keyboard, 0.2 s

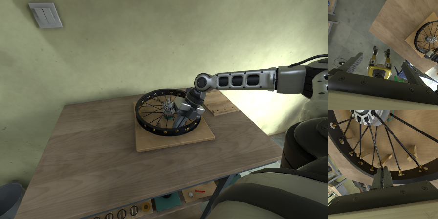R 49 426 414, -45 88 -16, 85 47 24, 4. L -265 -4 163, 0 100 0, 77 0 63, 110. Base. Head -39 39. Camera 506, 0 63 78, 100 0 0

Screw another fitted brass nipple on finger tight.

R> w1 z15
